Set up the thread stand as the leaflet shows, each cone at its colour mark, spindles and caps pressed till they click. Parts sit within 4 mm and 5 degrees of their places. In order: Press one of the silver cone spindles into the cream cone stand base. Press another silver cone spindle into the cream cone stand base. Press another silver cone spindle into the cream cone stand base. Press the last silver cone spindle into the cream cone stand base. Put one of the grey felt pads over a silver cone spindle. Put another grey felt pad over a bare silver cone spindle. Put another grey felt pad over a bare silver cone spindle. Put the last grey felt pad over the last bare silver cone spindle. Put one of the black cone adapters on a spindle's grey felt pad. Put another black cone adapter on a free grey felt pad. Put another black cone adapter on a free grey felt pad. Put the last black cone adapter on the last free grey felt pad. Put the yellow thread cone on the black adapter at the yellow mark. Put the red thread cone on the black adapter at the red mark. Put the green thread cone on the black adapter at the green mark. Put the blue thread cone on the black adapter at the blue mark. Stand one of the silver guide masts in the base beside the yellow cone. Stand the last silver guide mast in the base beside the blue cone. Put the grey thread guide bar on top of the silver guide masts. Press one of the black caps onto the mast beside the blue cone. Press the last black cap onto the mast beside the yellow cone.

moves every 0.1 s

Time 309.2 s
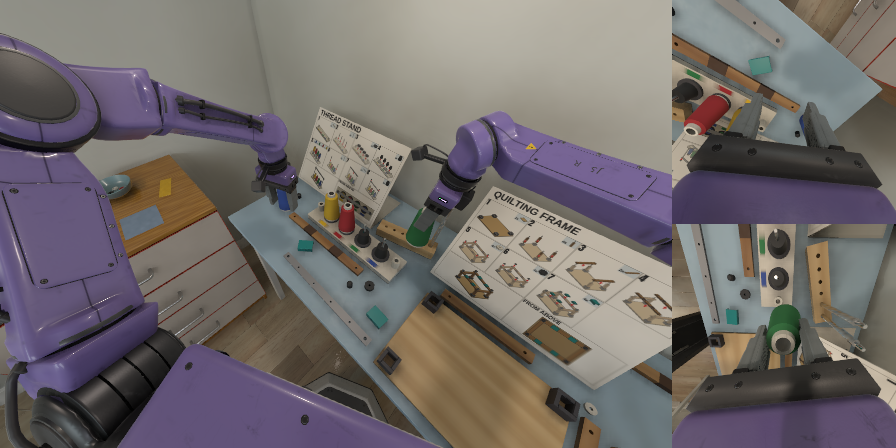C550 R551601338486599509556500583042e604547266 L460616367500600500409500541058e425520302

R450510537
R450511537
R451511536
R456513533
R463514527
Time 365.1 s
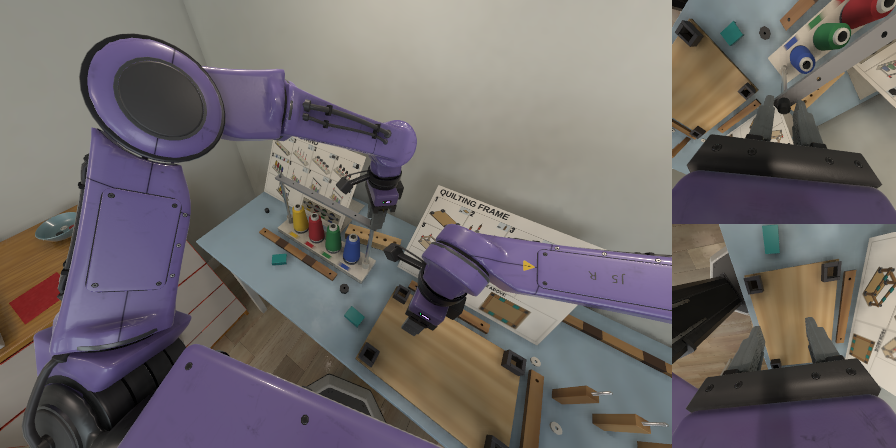C550 R539617288500600500555500583058e614547254 L523608344500600500489500599028e457521303

L488470506501496499500
L474478512501492498504
L459491518502489497500
L448503522503485496500
L444508524503484495500
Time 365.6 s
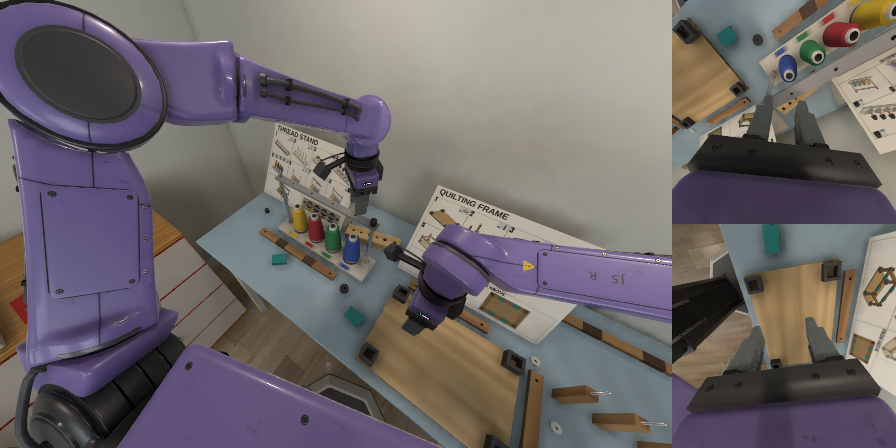C550 R539617288500600500555500583058e614547254 L512600349503600502478498598032e446516300

L443511524503484495500
L444512523503485496500e462500498
L444513522503485497503e464502498
L444515522503486497500
L444516522503487497496
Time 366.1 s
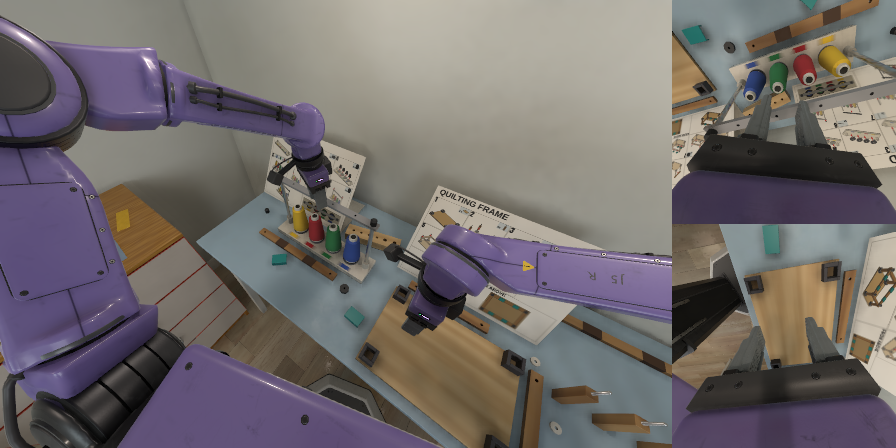C550 R539617288500600500555500583058e614547254 L484607361509599509453496588035e429516299

L445518522503487497500
L448521523503487497500
L451527525503486497500
L455532528503486496500
L457535529503486496500e484521514
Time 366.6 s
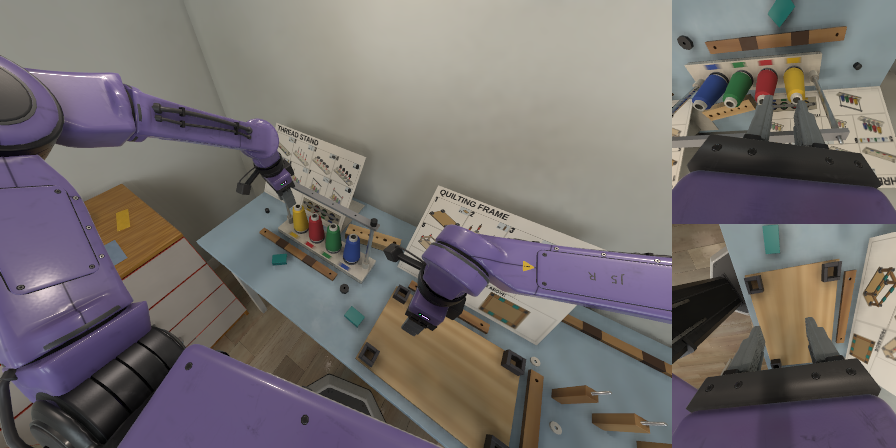C550 R539617288500600500555500583058e614547254 L460617372513598516435496576031e418521301

L458536530504485496500e485524515
L459537530504485497505
L460537530504486497500
L460536531504486497496
L464536535503487496500
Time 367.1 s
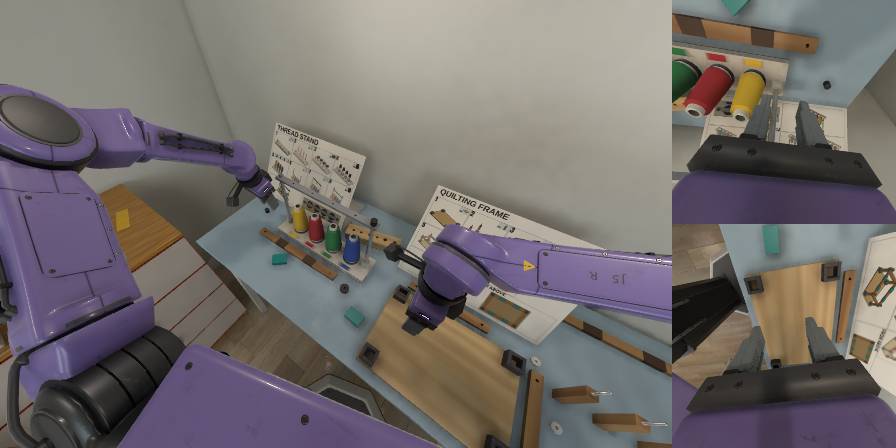C550 R539616288500600500555500583058e614547254 L441634386514596523419497559033e412533308

L469536540503488497500
L474536544503489497500
L478535547503490498500
L481534544503491498500
L485533539503493498500
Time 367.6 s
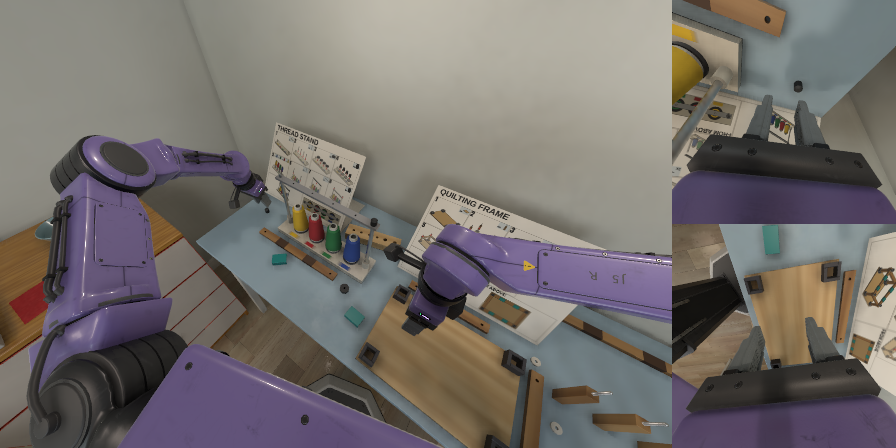C550 R539616288500600500555500583058e614547254 L430649403514595528411499545033e413554319

L490527527502495498500
L495520514
L500511505
hold
L502500501501500500500
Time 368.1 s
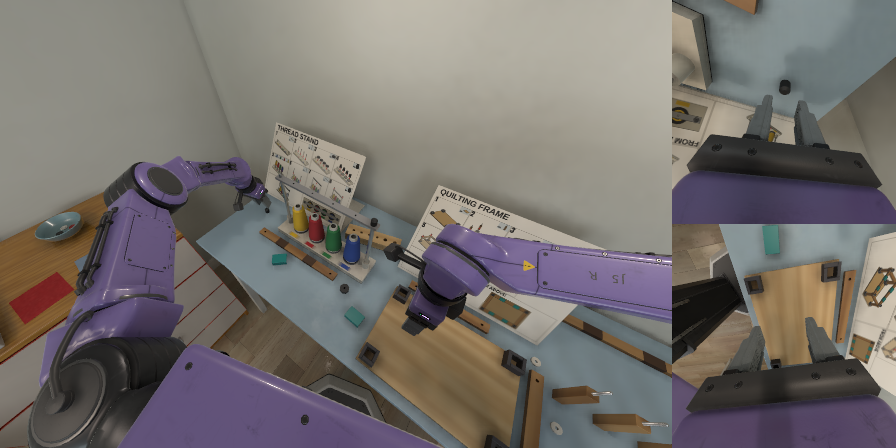C550 R539616288500600500555500583058e614547254 L426659412514594531408500540033e416566322

hold
hold
L501504500
L501508501
L501516501
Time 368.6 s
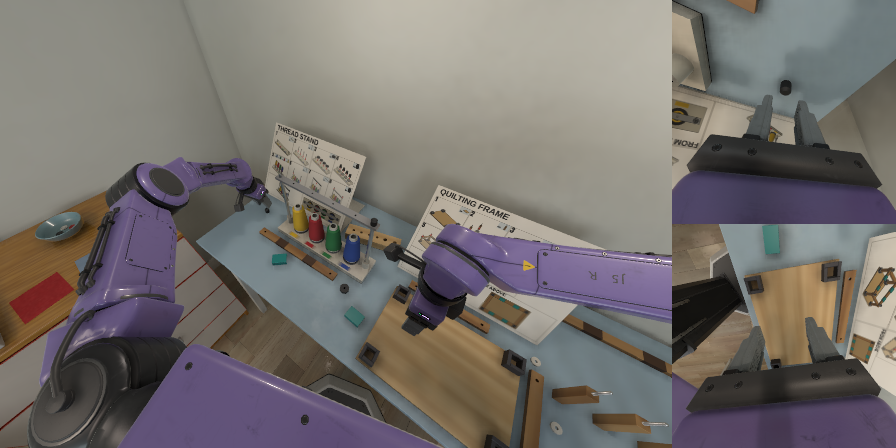C550 R539616288500600500555500583058e614547254 L426660412514594531408500540033e417566323

L501520501
L500522501
L500519501
L500514500
L501509500
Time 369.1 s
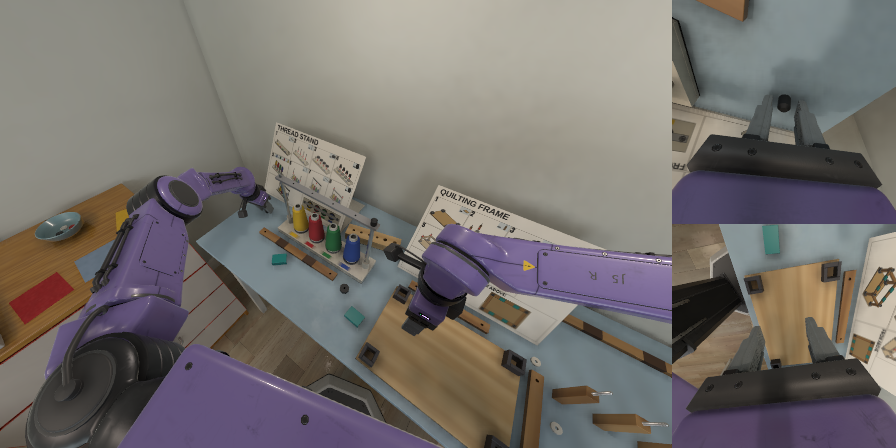C550 R539616288500600500555500583058e614547254 L426669413514594531408500540033e419574324

hold
L500502500
hold
L499501500500500500467
hold
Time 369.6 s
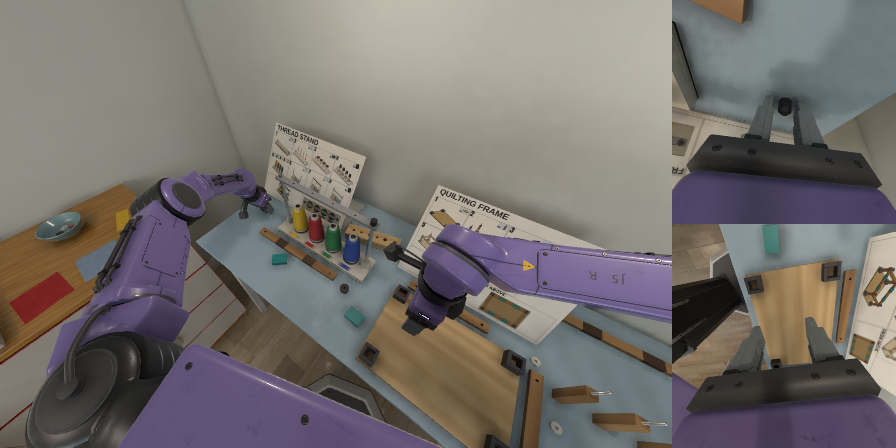C550 R539616288500600500555500583058e614547254 L426670413514594531408500540017e419575324

hold
hold
L500497499
L501490499
L503476498
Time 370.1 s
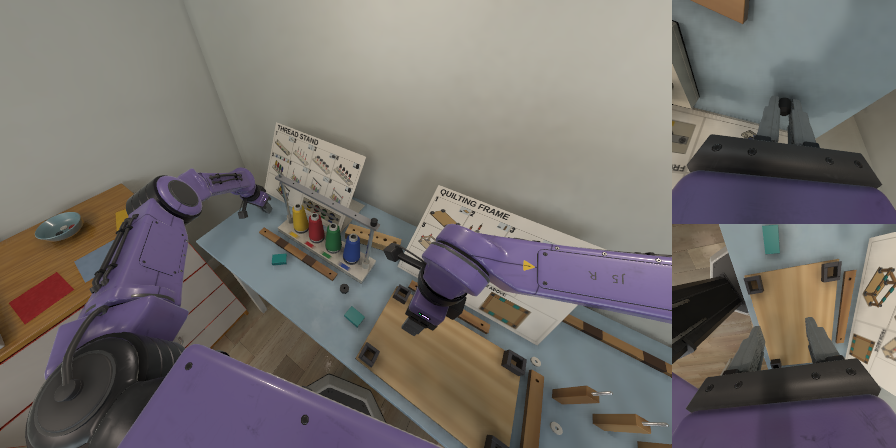C550 R539616288500600500555500583058e614547254 L426669412514594531408500540017e419573324

L507460495
L510447491
L512441488
L513440487e491452485
L514441487
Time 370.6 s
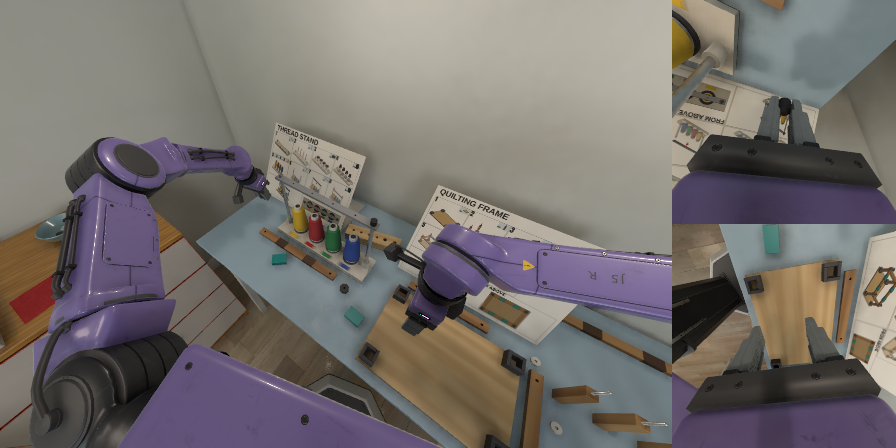C550 R539616288500600500555500583058e614547254 L430647409514594532408500540017e415553319

L515441487
L517441487
L519442485
L523444484
L528447483
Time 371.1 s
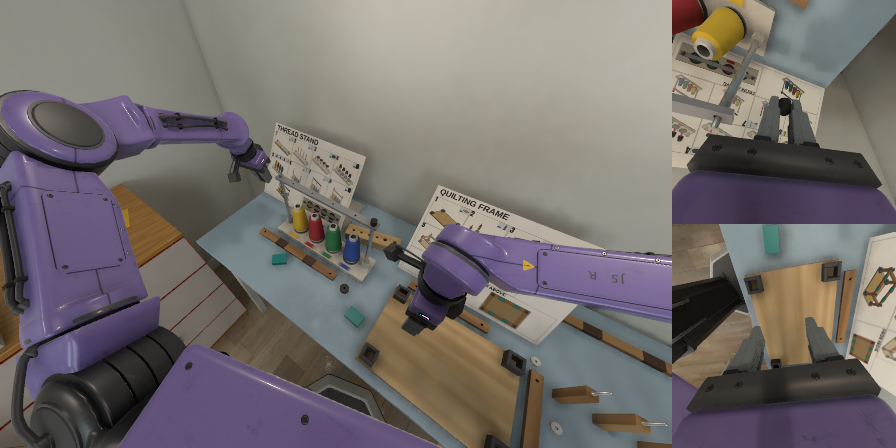C550 R539616288500600500555500583058e614547254 L439620403514594532408500540017e414534310

L532449482
L534457483e510474483
L532467484
L526481488
L516495493
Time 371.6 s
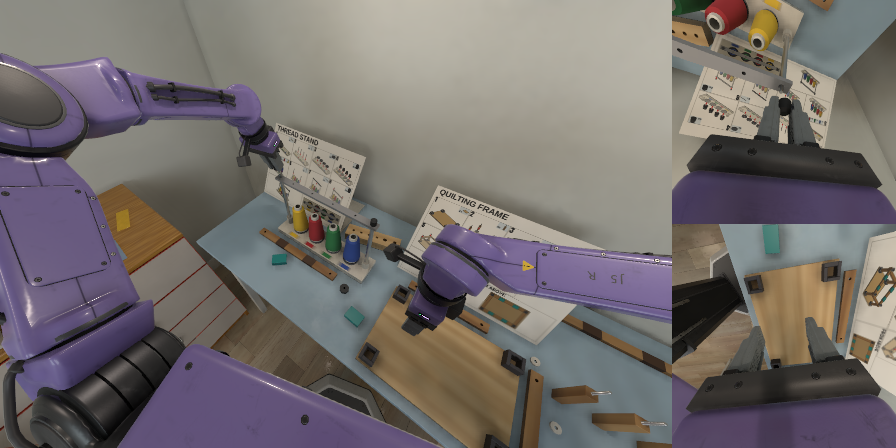C550 R539617288500600500555500583058e614547254 L453602395513594531408500540017e419523303

L507503497
hold
hold
hold
hold
hold
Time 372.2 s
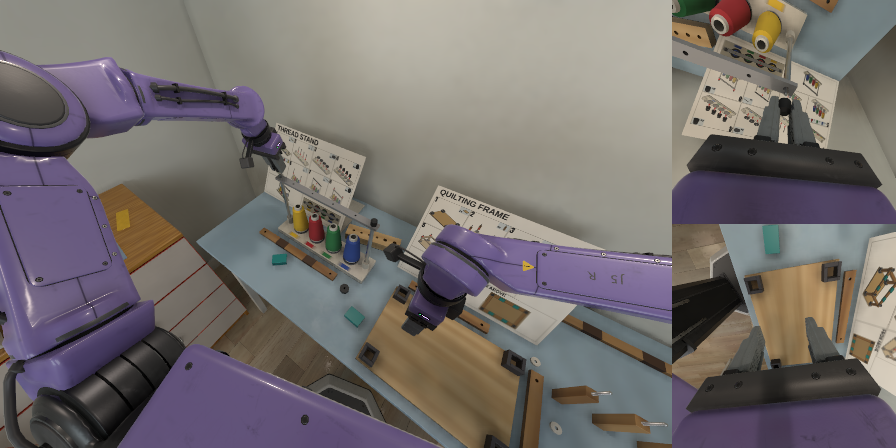C550 R539617288500600500555500583058e614547254 L454603395514594531408500540017e420523303

hold
hold
L500501500
L500503501
L500506501
L500507501
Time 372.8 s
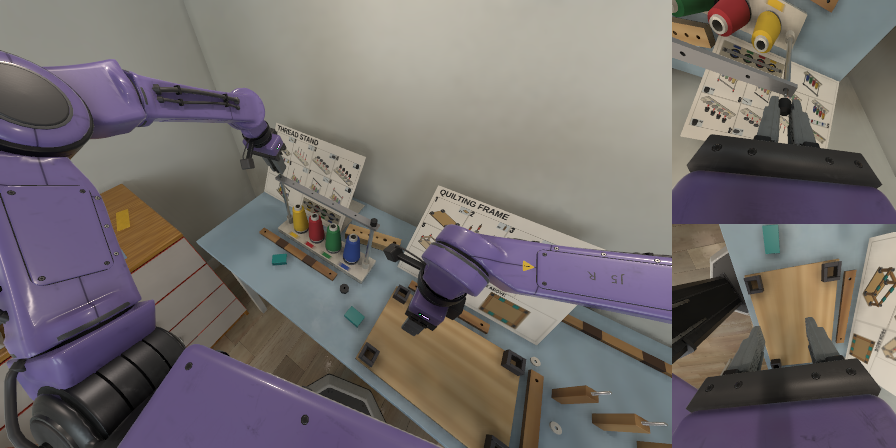C550 R539617288500600500555500583058e614547254 L454605395514594531408500540017e420523304

L500507501
L500506500
L500506500
L500506499
L500507500
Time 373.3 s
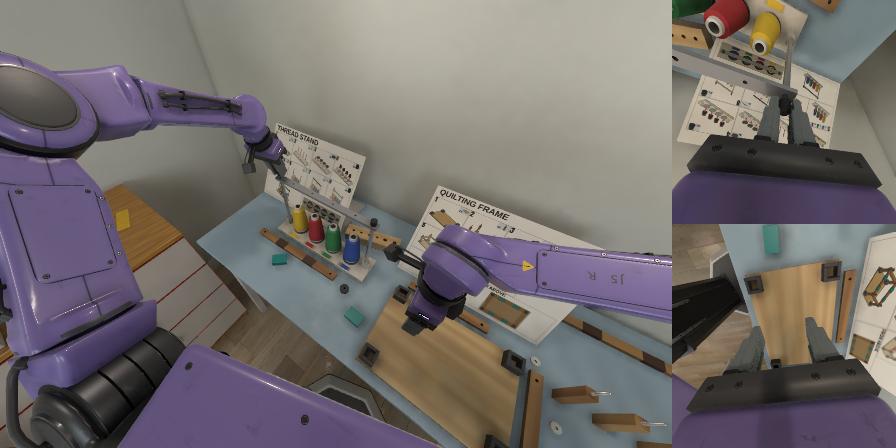C550 R539617288500600500555500583058e614547254 L454608395514594531408500540017e421524305

L500507500
L500507500
L500506500
L500506500
L500506500
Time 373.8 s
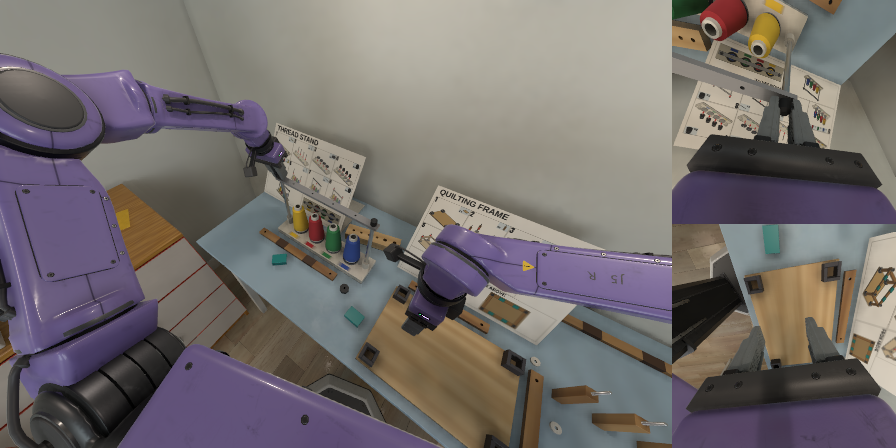C550 R539617288500600500555500583058e614547254 L454610395514594531408500540017e421525306

L500505500
hold
hold
L500501502
L500501501500500500500
hold
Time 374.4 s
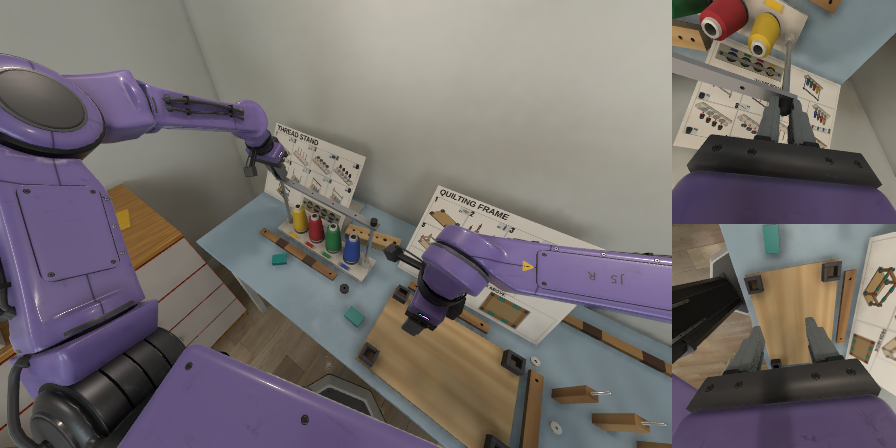C550 R539617288500600500555500583058e614547254 L454610395514594531408500540017e421525306

hold
hold
L500500500
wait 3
L500500500500500500515
L500500500500500500512
hold
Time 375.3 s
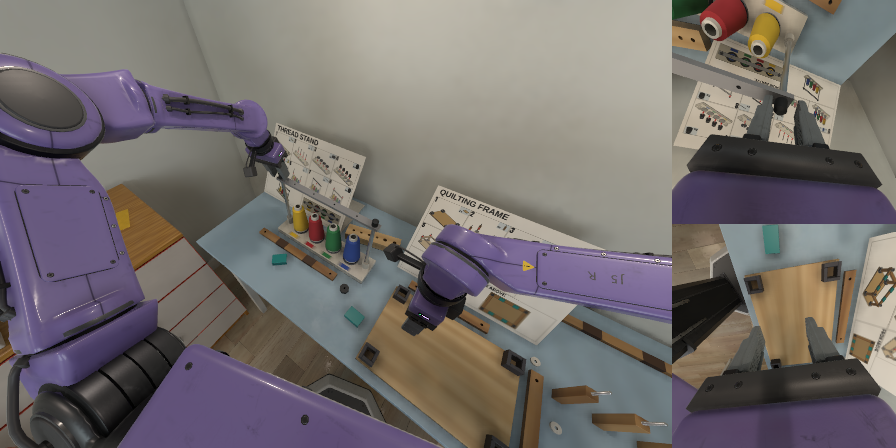C550 R539617288500600500555500583058e614547254 L454610395514594531408500540030e421525305

hold
L500499500
L500495500
L500488499
L501475497
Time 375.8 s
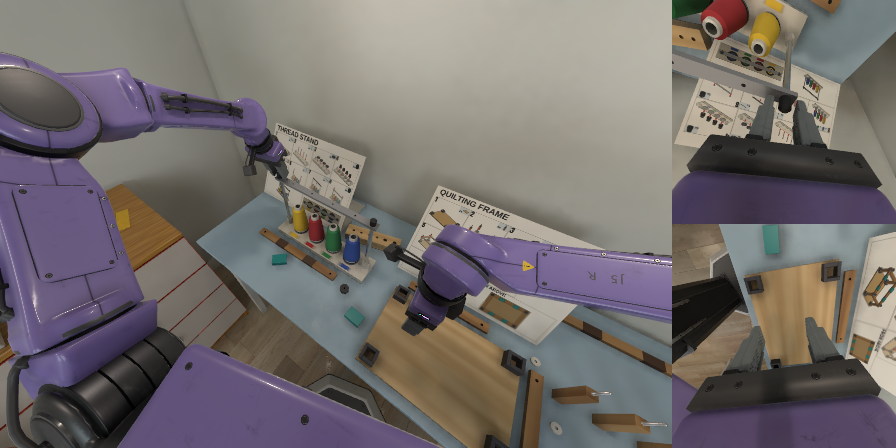C550 R539617288500600500555500583058e614547254 L454609395514594531408500540029e421524305

L502465493500500500508
L505466480
L509475464500500500509
L512485450
L512491446499500500510
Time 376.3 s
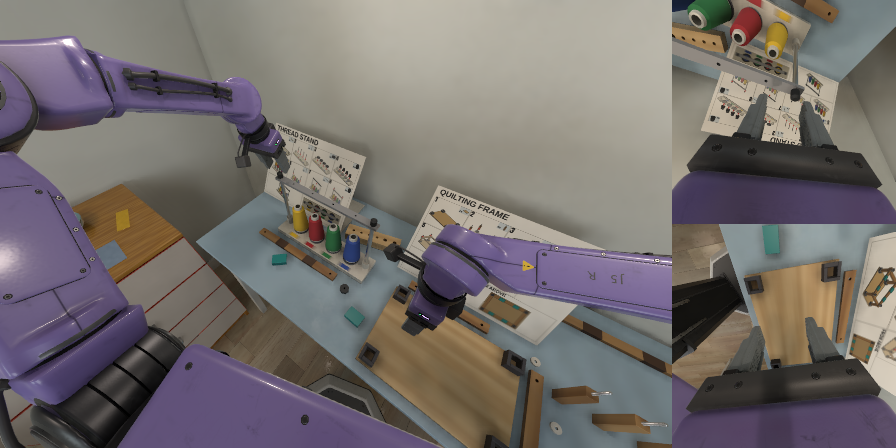C550 R539617288500600500555500583058e614547254 L457596384514594532408500540046e419515293

L510495455499500500500
L507498469e496491479
L505499479e496495486
L506504479496501500500e472511498
L505501481498501500500e441536510
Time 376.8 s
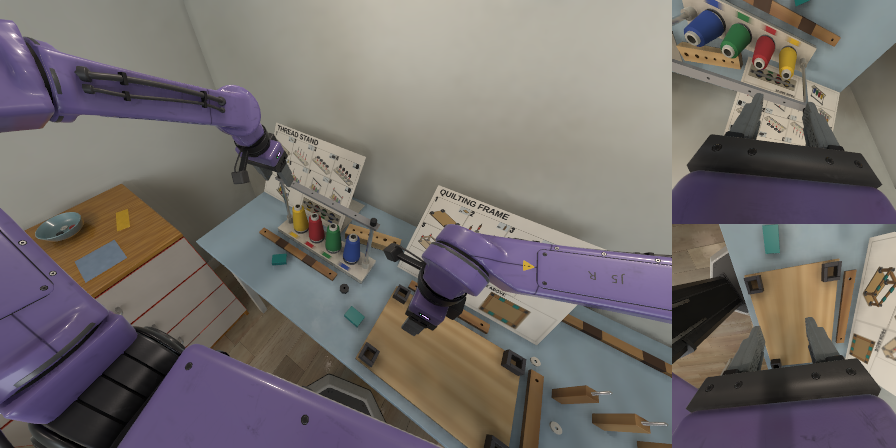C550 R539617288500600500555500583058e614547254 L461595368514594531408500540056e416511283

L503498484500500500500e436545513
L501495486502499500504e452539507
L503497481e468530503
L506497480e475525502
L505497486e485516501
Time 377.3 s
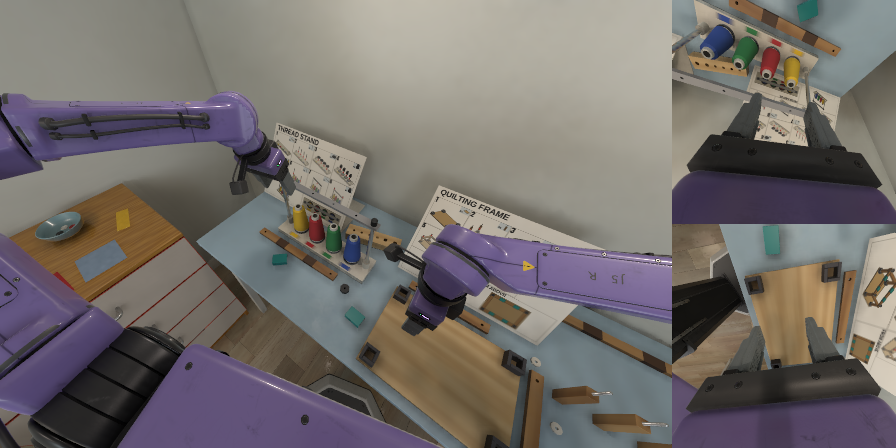C550 R539617288500600500555500583058e614547254 L463594360514594531408500540060e394528287

L502499494500500500500e494507501
hold
hold
hold
hold
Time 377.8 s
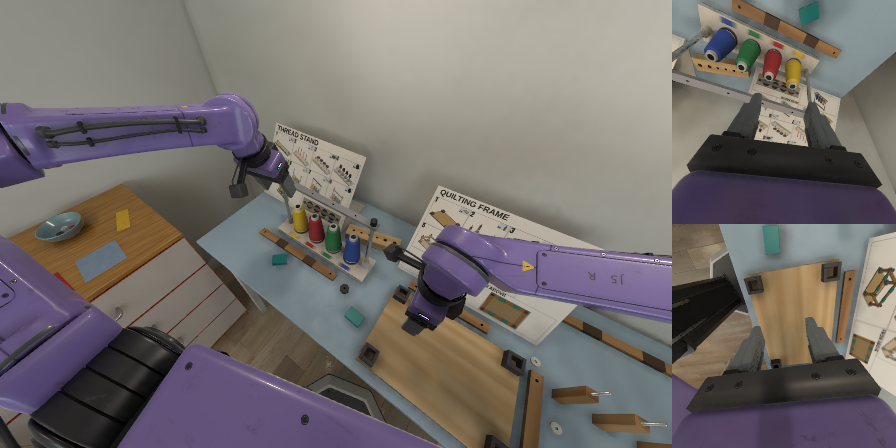C550 R539617288500600500555500583058e614547254 L463594358514594531408500540060e393530287

hold
hold
hold
hold
hold
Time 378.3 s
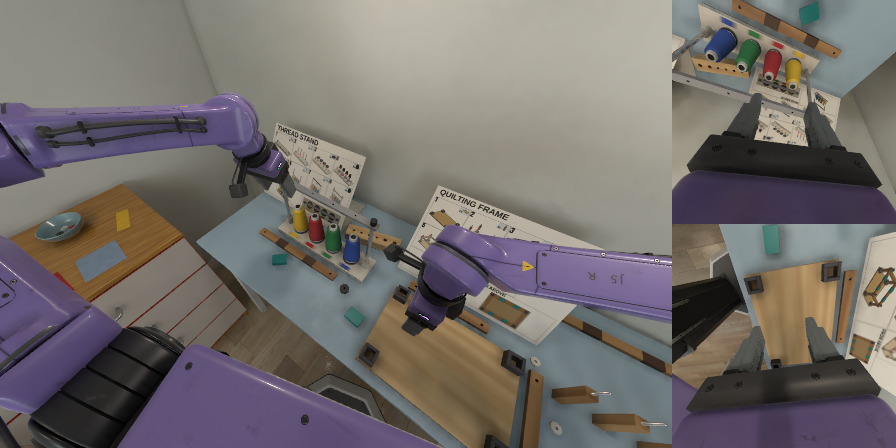C550 R539617288500600500555500583058e614547254 L463594359514594531408500540060e393530287

hold
hold
hold
hold
hold
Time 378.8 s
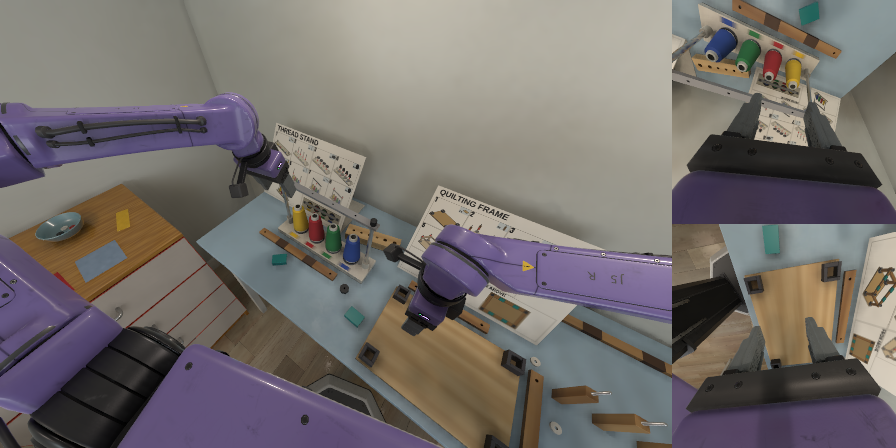C550 R539617288500600500555500583058e614547254 L463594359514594531408500540060e393530287

done
